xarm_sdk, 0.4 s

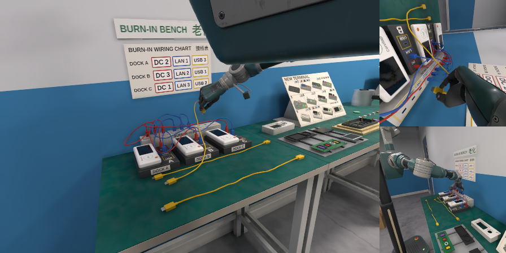R 545 -391 169, 68 -17 -71, 21 98 -3, 3, tips 16 34 124, 16 61 126, 7 45 63, -10 43 56, -22 42 51. Base. Camera -6 211 345, 70 -64 -31, -69 -72 -7
arm.set_servo_cartesian([545.2, -390.9, 169.4, -177.6, 44.7, 169.8])
arm.set_gripper_position(31)
arm.move_thumb(16.5, 34.2, 124.4)
arm.move_index(16.0, 60.6, 125.9)
arm.move_middle(6.6, 44.8, 63.1)
arm.move_ring(-9.9, 42.9, 56.0)
arm.move_little(-21.9, 41.9, 50.5)
base.move(0.0, 0.0, 0.0)

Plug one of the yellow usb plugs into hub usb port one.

arm.set_servo_cartesian([579.6, -390.7, 121.5, -179.8, 55.4, 161.9])
arm.set_gripper_position(0)
arm.move_thumb(18.1, 50.0, 119.1)
arm.move_index(18.2, 44.9, 120.6)
arm.move_middle(6.6, 44.9, 63.1)
arm.move_ring(-10.0, 42.7, 55.9)
arm.move_little(-21.4, 41.5, 50.9)
